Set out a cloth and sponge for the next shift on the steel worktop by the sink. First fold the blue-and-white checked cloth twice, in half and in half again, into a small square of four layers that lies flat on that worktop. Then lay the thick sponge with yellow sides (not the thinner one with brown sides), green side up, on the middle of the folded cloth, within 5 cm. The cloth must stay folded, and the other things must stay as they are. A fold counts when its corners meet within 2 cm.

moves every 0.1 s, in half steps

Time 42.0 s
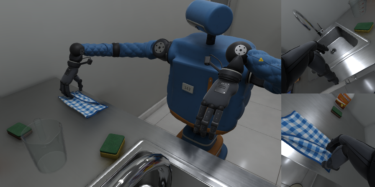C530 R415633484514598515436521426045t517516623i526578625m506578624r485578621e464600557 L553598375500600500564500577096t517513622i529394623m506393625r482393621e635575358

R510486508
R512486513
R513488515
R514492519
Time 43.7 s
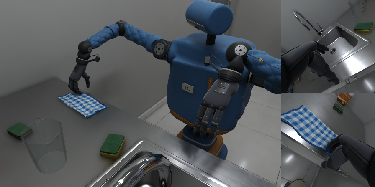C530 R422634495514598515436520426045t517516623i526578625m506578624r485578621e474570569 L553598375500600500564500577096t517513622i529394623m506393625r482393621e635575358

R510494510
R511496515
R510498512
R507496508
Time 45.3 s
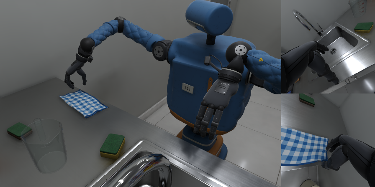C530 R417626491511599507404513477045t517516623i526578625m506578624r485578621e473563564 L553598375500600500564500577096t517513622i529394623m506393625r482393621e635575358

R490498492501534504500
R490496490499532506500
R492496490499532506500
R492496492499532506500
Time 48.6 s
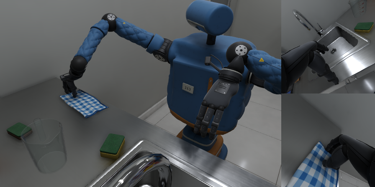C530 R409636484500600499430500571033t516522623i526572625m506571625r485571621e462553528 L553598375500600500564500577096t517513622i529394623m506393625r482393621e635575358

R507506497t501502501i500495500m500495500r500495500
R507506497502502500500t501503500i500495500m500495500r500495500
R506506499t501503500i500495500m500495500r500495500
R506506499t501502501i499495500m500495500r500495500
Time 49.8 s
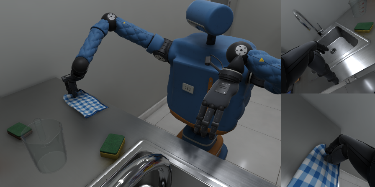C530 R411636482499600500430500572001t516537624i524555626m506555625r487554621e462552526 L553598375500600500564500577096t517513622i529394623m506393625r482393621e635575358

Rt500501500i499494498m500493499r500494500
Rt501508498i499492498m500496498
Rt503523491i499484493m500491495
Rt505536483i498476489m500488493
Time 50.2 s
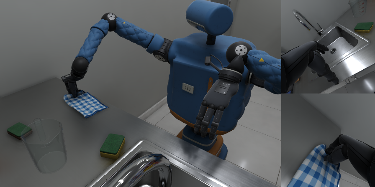C530 R411636482499600500430500572000t516536624i524552625m506553626r487548621e462552526 L553598375500600500564500577096t517513622i529394623m506393625r482393621e635575358

Rt506539479i498475487m500486492
Rt506540479
R505506503
R509492498
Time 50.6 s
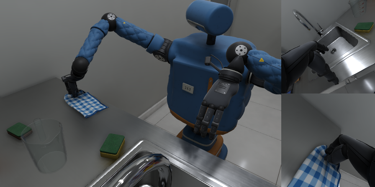C530 R411636482499600500430500572000t516538624i524552625m506554626r487548621e462552526 L553598375500600500564500577096t517513622i529394623m506393625r482393621e635575358

R514472493
R518454485
R522448482
R528452475
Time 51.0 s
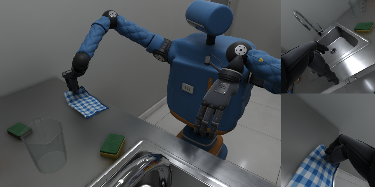C530 R415628479500600500430500572000t515538624i524552625m506554626r487548621e465548526 L553598375500600500564500577096t517513622i529394623m506393625r482393621e635575358

R534458468
R539464461e502494480
R544472458e499500475
R546486459e496504471
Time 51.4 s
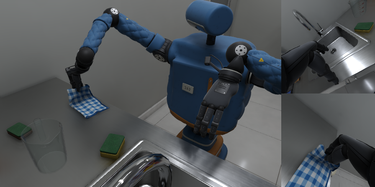C530 R423620470500600500430500572000t515538624i524552625m506554626r487548621e466545522 L553598375500600500564500577096t517513622i529394623m506393625r482393621e635575358

R546498457e493510468
R544514458e492512459
R541526462e489522459
R536534467503500503500e489524457
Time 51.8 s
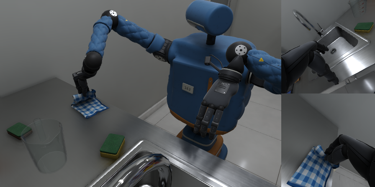C530 R432623461500600501430499572000t515538624i524552625m506554626r487548621e464548515 L553598375500600500564500577096t517513622i529394623m506393625r482393621e635575358

R528538475507500508500m500485492e492524451
R523534480510498510500e492528451
R519530486513498513500e497522448
R512518492508500510500e501514459
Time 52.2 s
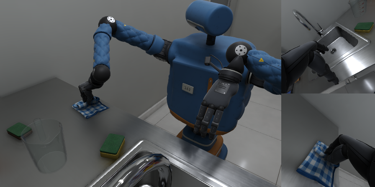C530 R437631456493600507430490571000t515538624i524552625m506554626r487548621e463553504 L553598375500600500564500577096t517513622i529394623m506393625r482393621e635575358

R504504499
R500498502500500500500
hold
hold
hold
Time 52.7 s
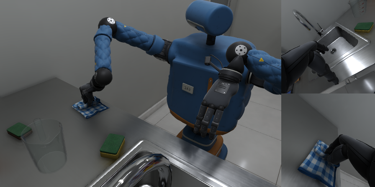C530 R437632456490599510431486571000t515538624i524552625m506554626r487548621e463553503 L553598375500600500564500577096t517513622i529394623m506393625r482393621e635575358

R496480507497500497500
R488460516493500492500
R483452523490500492500
R480454524490500492500
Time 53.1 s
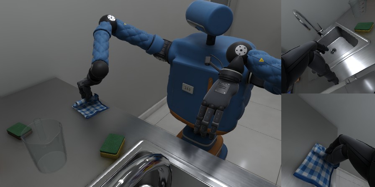C530 R435626458494600505430493571000t515538624i524552625m506554626r487548621e463551510 L553598375500600500564500577096t517513622i529394623m506393625r482393621e635575358

R480458524492500492500
R478460524493500492500
R481466522
R484474519
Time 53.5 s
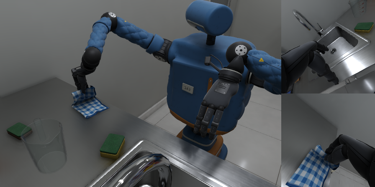C530 R430618463500600500430500571000t515538624i524552625m506554626r487548621e463550520 L553598375500600500564500577096t517513622i529394623m506393625r482393621e635575358

R491484512
hold
hold
hold
hold
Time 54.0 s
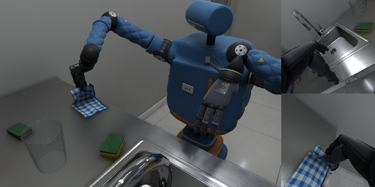C530 R429616464500600500430500571000t515538624i524552625m506554626r487548621e463550521 L553598375500600500564500577096t517513622i529394623m506393625r482393621e635575358

R512492490
R523488480
R531496472
R535510469
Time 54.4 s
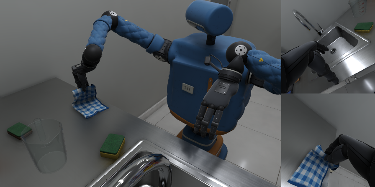C530 R433615460499600500430499571000t515538624i524552625m506554626r487548621e464548517 L553598375500600500564500577096t517513622i529394623m506393625r482393621e635575358

R533522470502500502500
R528526473503500503500
R525528479505500503500
R520524484503500505500
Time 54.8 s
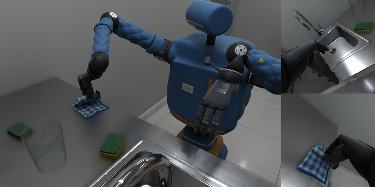C530 R439621454497600503430496571000t515538624i524552625m506554626r487548621e465548508 L553598375500600500564500577096t517513622i529394623m506393625r482393621e635575358

R512514492502500502500
hold
hold
hold
hold
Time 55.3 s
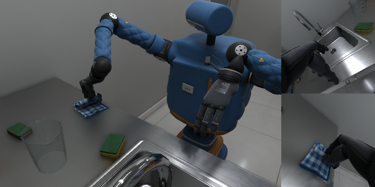C530 R440623453497600504430495571000t515538624i524552625m506554626r487548621e465549506 L553598375500600500564500577096t517513622i529394623m506393625r482393621e635575358

hold
R500496500
hold
hold
hold
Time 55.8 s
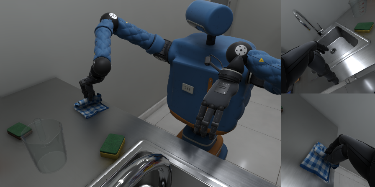C530 R440623453497600504430495571000t515538624i524552625m506554626r487548621e465549506 L553598375500600500564500577096t517513622i529394623m506393625r482393621e635575358

R504510499503500505500e497510485
R507522495505500507500
R510528494507500506500
R507526495507500506500
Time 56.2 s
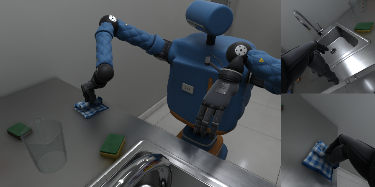C530 R441628452493599507430490571000t515538624i524552625m506554626r487548621e465551501 L553598375500600500564500577096t517513622i529394623m506393625r482393621e635575358

R506524499505500505500
R504518501
R504510501502500502500
hold
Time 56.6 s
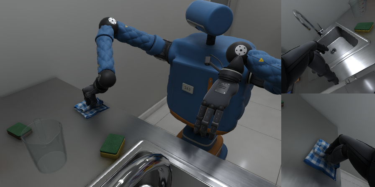C530 R442632452490599510431485571000t515538624i524552625m506554626r487548621e465552498 L553598375500600500564500577096t517513622i529394623m506393625r482393621e635575358

hold
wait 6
Rt506533483i498479490m500488493r500502500
Rt504514493i500495497m500500497r499508500
Rt502490500i501514501m500514499r498518501
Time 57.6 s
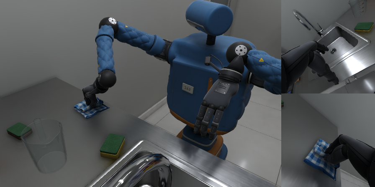C530 R442632451490599510431485571000t515538623i524553625m506556625r487552621e465552498 L553598375500600500564500577096t517513622i529394623m506393625r482393621e635575358

Rt501481501i502519501m500519500r498521500
Rt501478501i502522499m500519500r499515500
Rt500486500i501513498m500509499r499509499
Rt500496500i501505499r499506500
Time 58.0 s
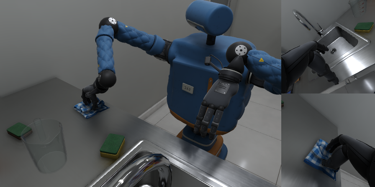C530 R442632451490599510431485571039t517519623i526574624m506575624r485571621e465552498 L553598375500600500564500577096t517513622i529394623m506393625r482393621e635575358

Rm500499500
hold
Ri500499500
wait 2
R502494498488500489500t500496500i500504500m500504500r500504500
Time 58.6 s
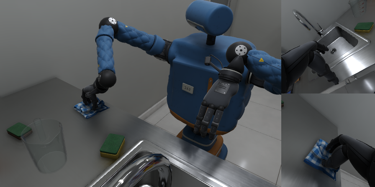C530 R442632451490599510431485571038t517520624i526574625m506574625r485574621e465552498 L553598375500600500564500577096t517513622i529394623m506393625r482393621e635575358

R503492495478500479500
R503492497475500474500
R505494495475500474500
R508500493478500481500
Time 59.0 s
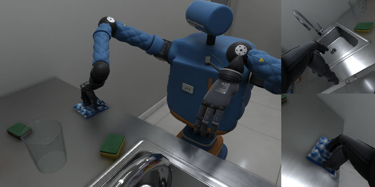C530 R443631449508599492430511571045t517516624i526578625m506578625r485578621e462554508 L553598375500600500564500577096t517513622i529394623m506393625r482393621e635575358

R508508492485500486500
R510506490493500492500
R512500490
R514496491e499506485
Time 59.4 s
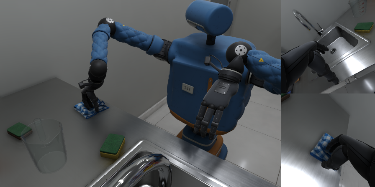C530 R445633447515598486431520570045t517516624i526578625m506578625r485578621e461555510 L553598375500600500564500577096t517513622i529394623m506393625r482393621e635575358

R514496491
R510492492
R510488494
R510486494
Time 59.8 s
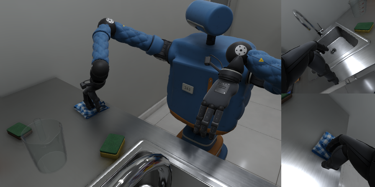C530 R447632445514598486431520570045t517516624i526578625m506578625r485578621e461555508 L553598375500600500564500577096t517513622i529394623m506393625r482393621e635575358

R512486492
R513488488
R515490487
R518492485
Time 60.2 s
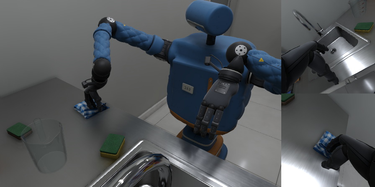C530 R450629442514598486431520570045t517516624i526578625m506578625r485578621e462554506 L553598375500600500564500577096t517513622i529394623m506393625r482393621e635575358

R518494485
R518500485
R518504485
R515508489
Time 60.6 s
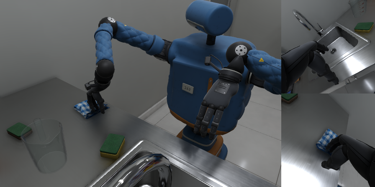C530 R453630438514598486431520570045t517516624i526578625m506578625r485578621e464553501 L553598375500600500564500577096t517513622i529394623m506393625r482393621e635575358

R512510492
R507512495
R504510499
hold
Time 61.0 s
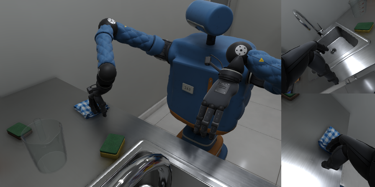C530 R455633437514598486431520570045t517516624i526578625m506578625r485578621e464554499 L553598375500600500564500577096t517513622i529394623m506393625r482393621e635575358

R502500502
hold
hold
hold
R502472502
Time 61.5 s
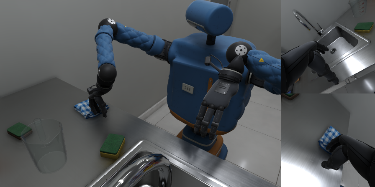C530 R455633437514598486431520570045t517516624i526578625m506578625r485578621e464554499 L553598375500600500564500577096t517513622i529394623m506393625r482393621e635575358

R500450502500496500500
R497454505500484500500
R494468509500472500500e494500525
R490480510500466500500e492504527
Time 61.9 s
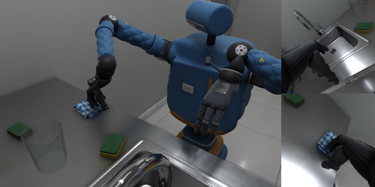C530 R454625437516598487426520564045t517516624i526578625m506578625r485578621e464551504 L553598375500600500564500577096t517513622i529394623m506393625r482393621e635575358

R489488512500466500500
R492492510500468500500
R492496510500468500500
R492496510500466500500
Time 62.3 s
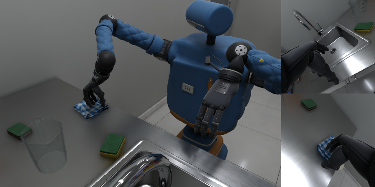C530 R452623440519598492410520540045t517516624i526578625m506578625r485578621e463551510 L553598375500600500564500577096t517513622i529394623m506393625r482393621e635575358

R492496510498466500500
R492498510498468500500
R492498510500468500500
R492496510500466502500
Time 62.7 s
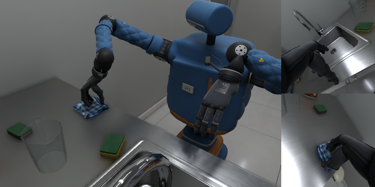C530 R450623442521598496404521518045t517516624i526578625m506578625r485578621e462553517 L553598375500600500564500577096t517513622i529394623m506393625r482393621e635575358

R492496510500466500500
R492498510500468500500
R492498510500468500500e492520525
R494496511500468500500
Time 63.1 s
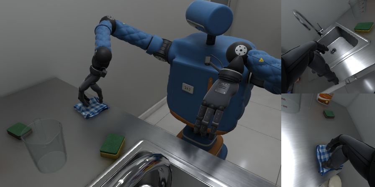C530 R447623444520598502402520493045t517516624i526578625m506578625r485578621e460556524 L553598375500600500564500577096t517513622i529394623m506393625r482393621e635575358

R492496508500468500500
R492498510500466500500
R492498510498466500500
R494496511498468500500
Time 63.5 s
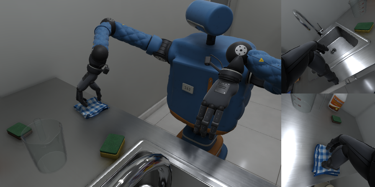C530 R445623446519598508409521465045t517516624i526578625m506578625r485578621e460559531 L553598375500600500564500577096t517513622i529394623m506393625r482393621e635575358

R494496511500468500500
R494498509500466500500
R492498508500466500500
R492496510500468500500
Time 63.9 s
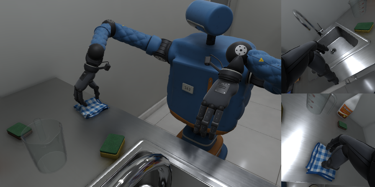C530 R443623448517598512421521442045t517516624i526578625m506578625r485578621e460562536 L553598375500600500564500577096t517513622i529394623m506393625r482393621e635575358

R494496511500470502500
R499496506500482502500
R502496502500494500500
hold
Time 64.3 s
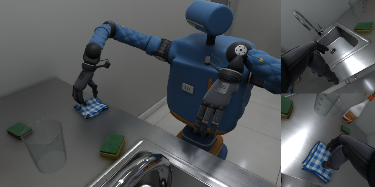C530 R441623450514598515430520431045t517516624i526578625m506578625r485578621e460564538 L553598375500600500564500577096t517513622i529394623m506393625r482393621e635575358

R502498500
hold
hold
hold
R504498501
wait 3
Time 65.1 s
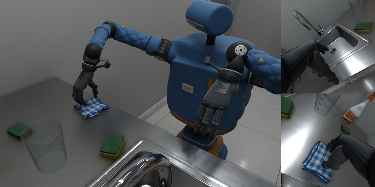C530 R442623450514598515430521431045t517516624i526578625m506578625r485578621e460564538 L553598375500600500564500577096t517513622i529394623m506393625r482393621e635575358

R487500512497502493500
R473502521495502487500
R469508522495504487500
R473514519496504489500
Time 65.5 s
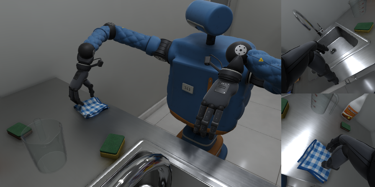C530 R436625453523597511431524432045t517516624i526578625m506578625r485578621e460567541 L553598375500600500564500577096t517513622i529394623m506393625r482393621e635575358

R489522514498502491500
R502528509
R507530506e496514499
R507526504e496514499
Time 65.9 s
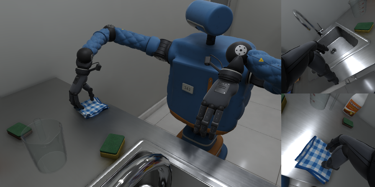C530 R436631455526596511431526432045t517516624i526578625m506578625r485578621e459570543 L553598375500600500564500577096t517513622i529394623m506393625r482393621e635575358

R505514503
R503498503
R502482500
R503464497
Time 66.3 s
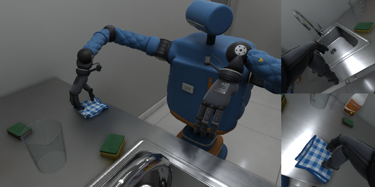C530 R436630455526596510431526432045t517516624i526578625m506578625r485578621e459571543 L553598375500600500564500577096t517513622i529394623m506393625r482393621e635575358

R509460488
R518464475
R530476455
R541488441
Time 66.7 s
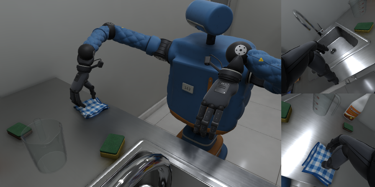C530 R441624447526596511431526432045t517516624i526578625m506578625r485578621e459566538 L553598375500600500564500577096t517513622i529394623m506393625r482393621e635575358

R538504449
R526516467
R515522487
R510526502
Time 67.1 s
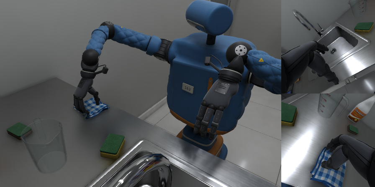C530 R445629441526596511431526432045t517516624i526578625m506578625r485578621e458563530 L553598375500600500564500577096t517513622i529394623m506393625r482393621e635575358

R507526506
R505520505e496516501
R503510503
hold
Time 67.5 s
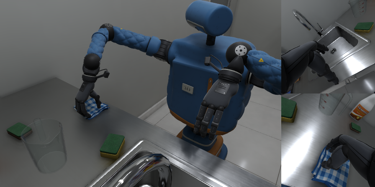C530 R446633441526596511431526432045t517516624i526578625m506578625r485578621e458566531 L553598375500600500564500577096t517513622i529394623m506393625r482393621e635576358

hold
hold
R503472503500498500500
R507450504500494500500
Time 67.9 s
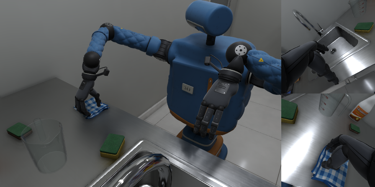C530 R446631442526596511432526432045t517516624i526578625m506578625r485578621e458565531 L553598375500600500564500577096t517513622i529394623m506393625r482393621e635576358

R518456504500482498500
R525474506503470497500
R529488508503466497500
R529496508501464496500
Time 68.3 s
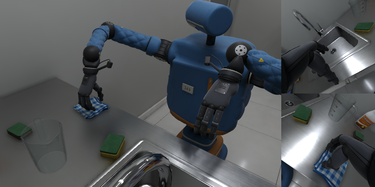C530 R451624443525595518449528418045t517516624i526578625m506578625r485578621e459564533 L553598375500600500564500577096t517513622i529394623m506393625r482393621e635576358

R531498509501464496500
R531500509503466495500
R531500509503466495500
R529498508503466497500
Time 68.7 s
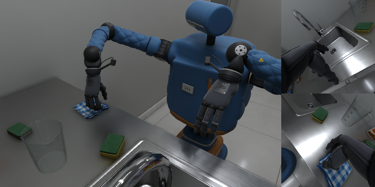C530 R458625445522594526474531408045t517516624i526578625m506578625r485578621e458565533 L553598375500600500564500577096t517513622i529394623m506393625r482393621e635576358

R529498508503466497500
R531500509503466495500
R531500509501466494500
R530502511501466496500
